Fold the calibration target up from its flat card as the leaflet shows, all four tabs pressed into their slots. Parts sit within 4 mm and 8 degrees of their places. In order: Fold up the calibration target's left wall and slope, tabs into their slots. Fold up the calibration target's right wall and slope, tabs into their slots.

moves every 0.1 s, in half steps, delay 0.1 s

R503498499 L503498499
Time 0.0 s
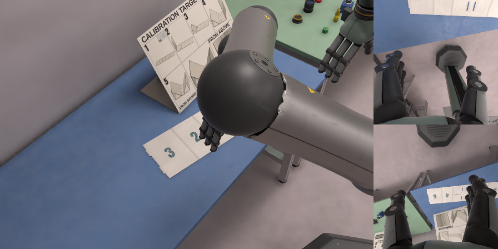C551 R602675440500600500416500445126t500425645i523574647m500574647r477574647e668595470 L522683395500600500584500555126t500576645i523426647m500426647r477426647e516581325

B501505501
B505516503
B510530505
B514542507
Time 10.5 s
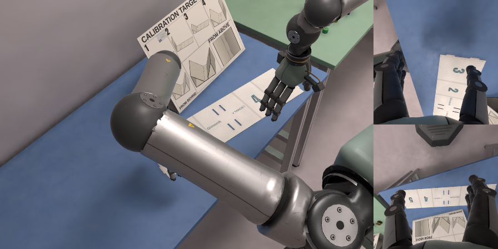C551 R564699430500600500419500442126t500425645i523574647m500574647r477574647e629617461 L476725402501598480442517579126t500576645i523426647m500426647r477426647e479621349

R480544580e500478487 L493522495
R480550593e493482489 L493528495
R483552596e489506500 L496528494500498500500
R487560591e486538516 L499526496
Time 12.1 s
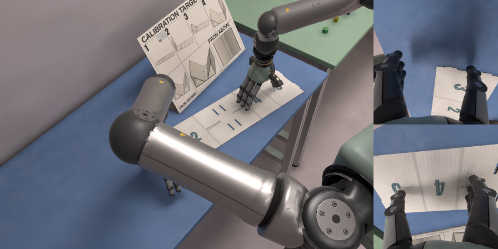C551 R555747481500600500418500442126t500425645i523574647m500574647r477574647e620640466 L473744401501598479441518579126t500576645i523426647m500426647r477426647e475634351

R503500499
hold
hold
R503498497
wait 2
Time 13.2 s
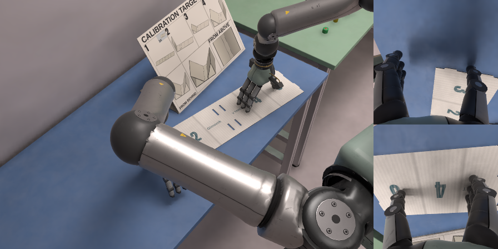C551 R555750481500600500419500441126t500425645i523574647m500574647r477574647e619642466 L473747401502598479441518579126t500576645i523426647m500426647r477426647e475636353

R500520500 L516504510
L517504512501500498500
L512500508505502491500
L507496505510502482500e479520463
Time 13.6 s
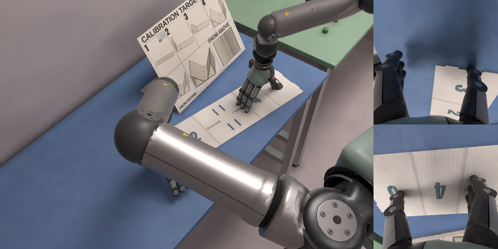C551 R554751482499600500419499441126t500423644i523574647m500574647r477574647e619643466 L475748403501598480440517578126t500576645i523426647m500426647r477426647e476637355

Rt500502501 L504488501515504476500
L502480501518504472500t500498501
L501474503520504473500
Rt500503501 L503470503519506475500
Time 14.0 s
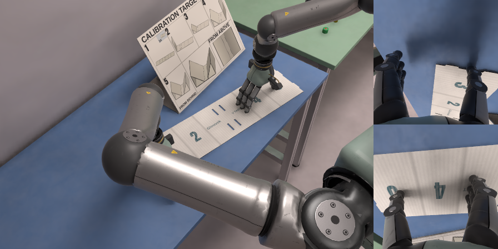C551 R554751482499600500419499441126t500423644i523574647m500574647r477574647e619643466 L475746402516598490442518579126t500577644i523426647m500426647r477426647e471640344

Rt500504502 L508468507516506478500
L516466510512506485500
L522462516509506493500t500498501
L529458521510506497500
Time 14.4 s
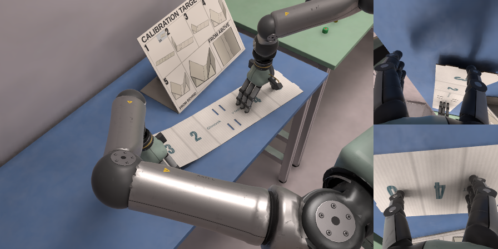C551 R554751482499600500419499441126t500423644i523574647m500574647r477574647e619643466 L475740402529596501444516581126t500576645i523426647m500426647r477426647e468640334

Rt500505502i500501500m500501500 L538460524516502502500
L547464529527500501500t500497501
L556468533531500496500
Rt500505502 L562470534531500490500
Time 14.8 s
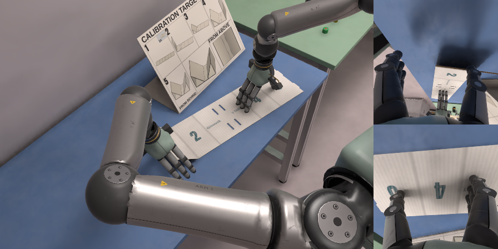C551 R554751482499600500419499442126t500423644i523574647m500574647r477574647e619643466 L481731407527595515441504580126t500576645i523426647m500426647r477426647e467639325

L560476534522500485500
L553484531512502483500e499506502
Rt500505502 L543498528505504487500
L533516522501504492500t500496501
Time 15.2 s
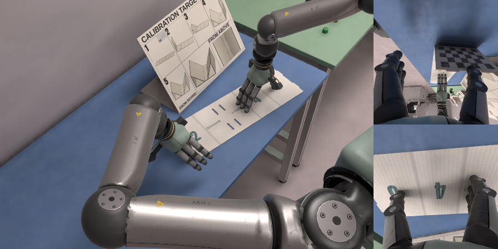C551 R554751482499600500419499441126t500424645i523575647m500575647r477574646e619643466 L493726414534588532439495579126t500577644i523426647m500426647r477426647e466642318

L516540514498504495500t500497501
Ri500499500m500499500 L504556506497504497500t500498501
L501560503497504497500
Rt500506503 L500552500
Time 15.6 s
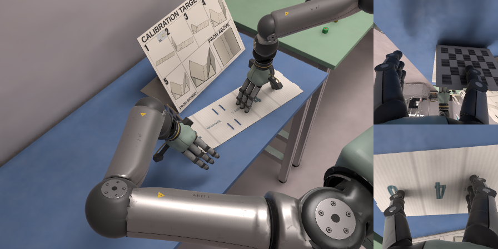C551 R554751482499600500419499441126t500424645i523575646m500575646r477574646e619643466 L497733417539587530441498581126t500574645i523426647m500426647r477426647e466645324

L502530501t500500501
L502510501t500500501
Rr500500501 Lt500499500
Rt500507503 Lt500500499
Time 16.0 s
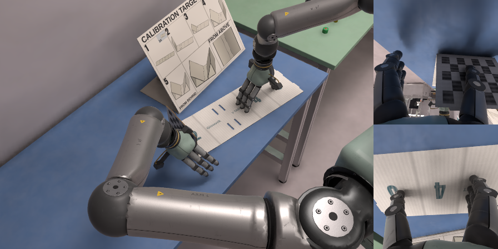C551 R554751482499600500419500441126t500423645i523574646m500574646r477574646e619643466 L497741417540587529442499581126t500575646i523426647m500426647r477426647e466649325

L503498503
L506492506
Ri500499501m500499501 L509484512502500501500
Rr500499500 L517474519505498504500
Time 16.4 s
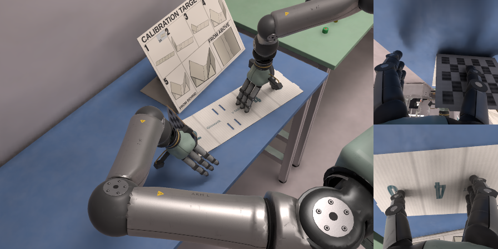C551 R554751482499600500419500442126t500424645i523574646m500574646r477574647e619643466 L497740417540587529441499581126t500575645i523426647m500426647r477426647e466648326

L527466524508496507500t500501500
Rt500507502 L541462534508494507500e505480517
L550462539506496508500
L556468541501498509500t500501500
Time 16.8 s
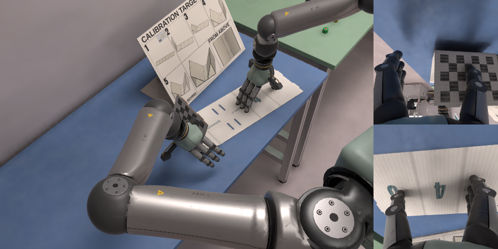C551 R554751482499600500419500442126t500424645i523574647m500574647r477574647e619643466 L503733422535587535438493579126t500575645i523426647m500426647r477426647e466646326

Rr500499500 L558476541499500510500
Rt500508503 L551488537500510511500
L539500528504524512500
L505514515510550519500
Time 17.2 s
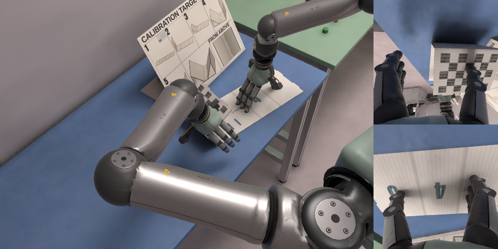C551 R554751482499600500419499442126t500424644i523574647m500574647r477575646e619643466 L514728431529589535441488579126t500576645i523426647m500426647r477426647e469642338

L473522503517576523500e504490512
Rr500498500 L450526497526590524500t500499500e501492498
L438526502531592521500t500497500i500502500m500502500r500502500e501496498
L432524512535596521500t500494500i500505500m500505500r500505500
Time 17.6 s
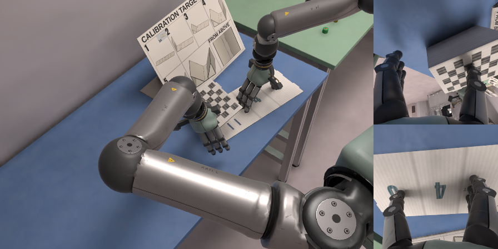C551 R554751482499600500419499441126t500424644i523575647m500575647r477574646e619643466 L511732433531589532490469595126t500577645i523426647m500426647r477426647e470640341

Rt500508504r500498501 L436518526535596521500t500490501i500508500m500508500r500508500
Ri500498501 L455512533535584516500t500488501i500509500m500509500r500509500
L473506535534566512500t500487501i500510500m500510500r500510500e508516530
Ri500498500m500498500 L490504524526540505500t500489501i500510500m500510500r500510500e503524516
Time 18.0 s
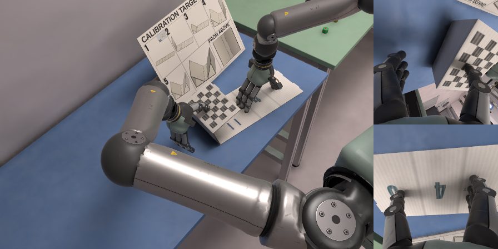C551 R554751482500600500419499441126t500424645i523574647m500574647r477574646e619643466 L497735437541586531555449567118t500570644i523434647m500434647r477434647e471639345

Rr500498501 L500502513516518497500t500491501i500511500m500511500r500511500
Rt500509503 L504500506509506493500t500492500i500511500m500511500r500511500
Rt500509503i500498501m500498501r500498502 L507498505506502494500t500492500i500511500m500511500r500511500
L509496505506500494500t500492500i500511500m500511500r500511500
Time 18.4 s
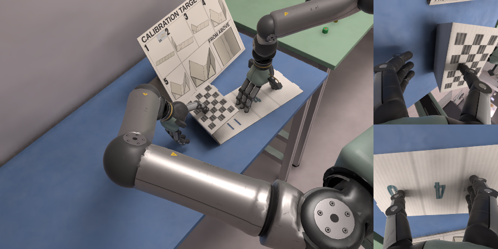C551 R554751482500600500419500441126t500424645i523574646m500574646r477574646e619643466 L496735441548580534566441547095t500560645i523447647m500447647r477447647e471643345

R501520498500500500500 L510496508505500493500t500491500i500511500m500511500r500511500
L512496508502500494500t500491500i500505500m500505500r500505500
Ri500497501m500497501 L513494511503500497500t500490500i500505500m500505500r500505500
Rr500497501 Lt500489500
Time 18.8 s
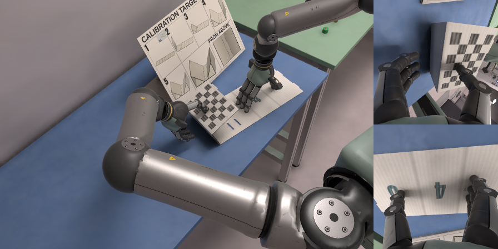C551 R554751482499600500419500442126t500424645i523574646m500574646r477575647e619643466 L498734442552577537563436544075t500552645i523459647m500459647r477459647e470645344

Lt500499500i500501500m500501500r500501500
Lt500493499i500505499m500505499r500505499
Ri500497502m500498502 Lt500480497i500512498m500512498r500512498
Lt500467493i500518497m500518497r500518497
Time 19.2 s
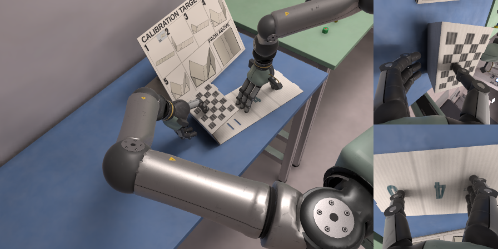C551 R554751482499600500419499442126t500424645i523574646m500574646r477574647e619643466 L499734443553576538562435543066t500546645i523462647m500462647r477462647e470646344

Lt500468492
Rt500509504 Lt500508502i500491502m500491502r500491502
Lt500521504i500485502m500485502r500485502
Rt500510504 Lt500527505i500485502m500485502r500485502
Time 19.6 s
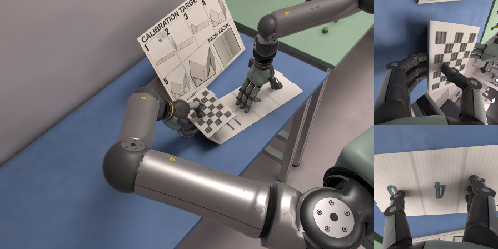C551 R554751482499600500419499442126t500424645i523574647m500574647r477574647e619643466 L499734443553576538562435543027t500520641i523475645m500475645r477475645e470646344

Rm500497500 Lt500520502i500494500m500494500r500494500
Rr500497500 Lt500513500i500499500m500499500r500499500
Rt500510503
Lt500503500
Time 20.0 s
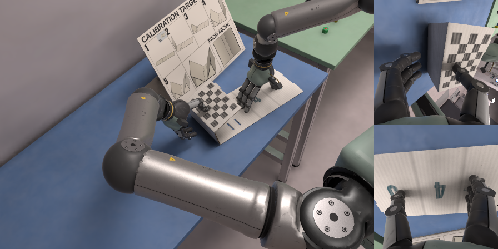C551 R554751482499600500419499442126t500424645i523574647m500574647r477574647e619643466 L499734443553576538562435543067t500546646i523462647m500462647r477462647e470646344

Ri500497501m500498501 Lt500499500
Lt500497500
Lt500495500
Rt500510504i500497501r500498502 L502500501t500494500
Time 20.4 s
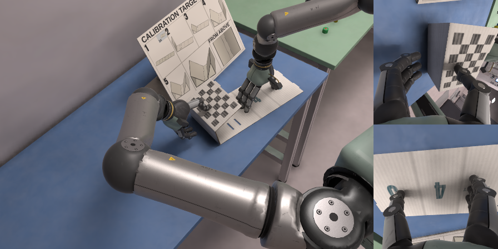C551 R554751482499600500419499442126t500424644i523574647m500574646r477574646e619643466 L499734443553576538562435543068t500548645i523462647m500462647r477462647e470646344

L509504505494500504500t500496500i500502500m500502500r500502500
Rr500497502 L521508514485500518500t500487499i500506499m500506499r500506499
Ri500497501 L530516523475500536500t500480497i500509498m500509498r500509498
L533522526466500548500t500498500i500497500m500497500r500497500
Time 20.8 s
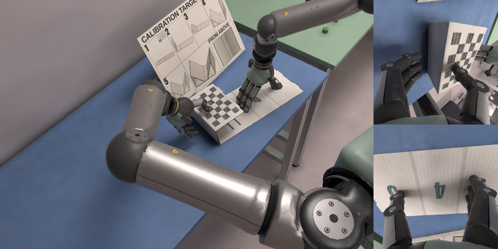C551 R554751482499600500419499442126t500424645i523574647m500574646r477574647e619643466 L501735445546583533568444548057t500541645i523465646m500465646r477465646e472643348

Rt500511504 L535526527462500553500
L539524528465500551500t500509501
L538520526469500546500t500506501e608496616
L529518521471500541500t500504501e608516602
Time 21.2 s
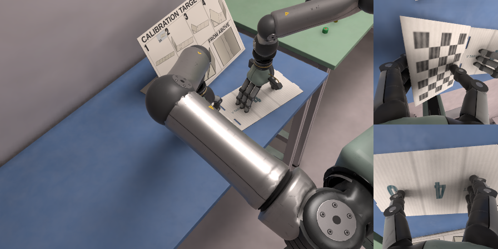C551 R554751482499600500419499442126t500424645i523574646m500574646r477574647e619643466 L508740450512599509581485557061t500540645i523461647m500461647r477461647e490634373

L523518514474500538500e607528588
L514516509479500531500t500502500e591534566
R501520496m500497502 L509516505483500524500
L508516503t500495499i500503500m500503500r500503500
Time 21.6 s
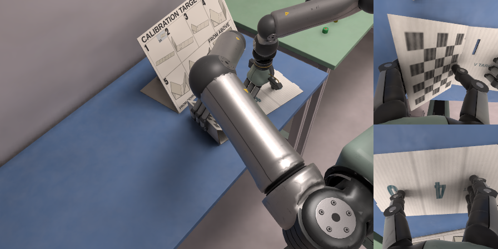C551 R554751482499600500419499442126t500424645i523574646m500574646r477574647e619643466 L512744452488599491581516557065t500543645i523460647m500460647r477460647e510639391

L508512503498500506500t500488499i500505500m500505500r500505500
L506508502t500486498i500507499m500507499r500507499
Rt500510504 L506502502t500491499i500505500m500505500r500505500
L506498502t500495500i500504500m500504500r500504500
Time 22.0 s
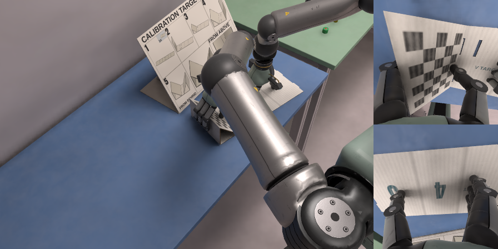C551 R554751482499600500419499442126t500424645i523574646m500574647r477574647e619643466 L513745453483598489580520557059t500539645i523461646m500461646r477461646e516641395

Rm500496501 L506496502t500498500i500503500m500503500r500503500
Ri500496502r500496501 L508494503t500500501i500502500m500502500r500502500
L505496504t500501500
L503506503t500502500i500501500m500501500r500501500
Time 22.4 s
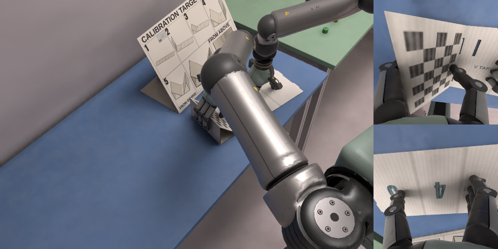C551 R554751482499600500419499442126t500424645i523574647m500574647r477574647e619643466 L513745453483598489580520557060t500539645i523460647m500460647r477460647e517641395

L502512501
Rr500497501 Lt500502500
Lt500502500
Li500501500
Lm500501500
R503510497 L502498501t500499500i500502500m500502500r500503500
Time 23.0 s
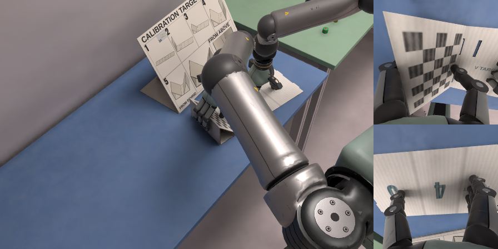C551 R554751482499600500419499442126t500424645i523574647m500574647r477574646e619643466 L513746453483598489580520557063t500541645i523460647m500460647r477460647e517642395

R501492496i500497501 L497486497501500498500t500498500i500504500m500504500r500504500
R507470498501488498500t500510504 L490472492505500493500t500496500
R521448501499466496500m500499501r500499501 L484460486510500484500
R543442504496444494500t500497499i500502500m500502500r500502500 L481458481517500476500t500488498i500507499m500507499r500507499
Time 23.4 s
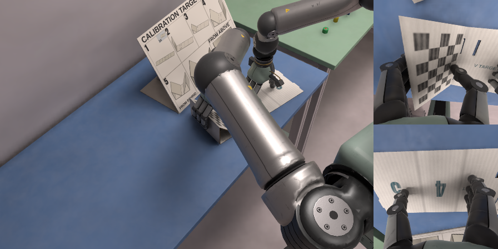C551 R555747483501600500423500436121t500432648i523571648m500571648r477571647e619641466 L511742453487599491581516557059t500539645i523463647m500463647r477463647e513639393

R569450507494426494500t500492497i500502499m500503499e541460504 L483462481525500466500t500479496i500512498m500512498r500512498
R588464514492416493500i500502499r500502499e552478510 L484470486528500461500t500499500i500502500m500502500r500502500
R599474520489412490500t500494497e554484508 L482478485530500457500t500502502i500501501m500501501r500501501
R601484521488412492500e547480504 L482484485529500455500t500502502i500502501m500502501r500502501
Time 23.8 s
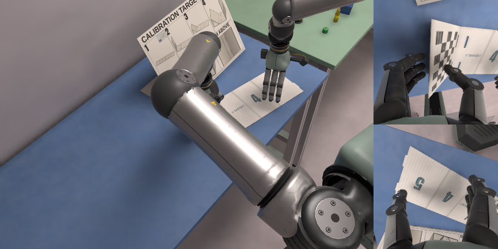C551 R572737485507600497471499404126t500427646i523573647m500574647r477574647e629632467 L508734450512599509581485557041t500528643i523470646m500470646r477470646e492634376

R598496517486412493500t500498499e547490504 L484490486528500457500t500495501i500508500m500508500r500508500
R592510515485416495500e539502505 L488494487526500462500t500495500i500511500m500511500r500511500
R572528513485428495500e523520508 L494500492521500469500t500495500i500505500m500505500r500505500
R549534511489442496500e509532510 L497502497517500474500t500495500i500505500m500505500r500505500
